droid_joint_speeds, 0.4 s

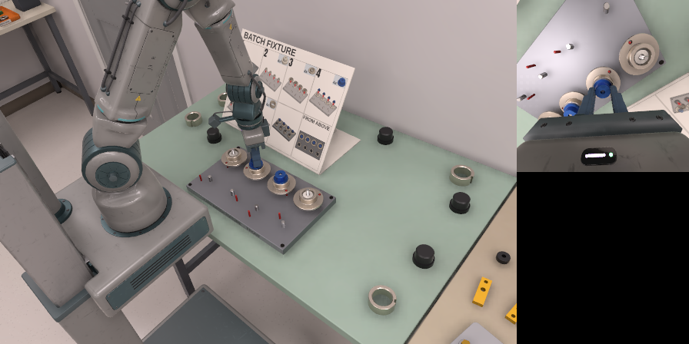R joints 30 28 24 137 -33 20 -123, 396 -50 79, 0 1 -100, 57 82 0, 28. Torso joints 612. Base. Camera -169 -729 850, 47 56 -68, 68 -72 -12

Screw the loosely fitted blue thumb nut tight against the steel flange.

[-0.23, -0.04, -0.26, -0.01, 0.34, -0.05, 0.76, 0.99, 0.000, 0.000, 0.000, 0.000]
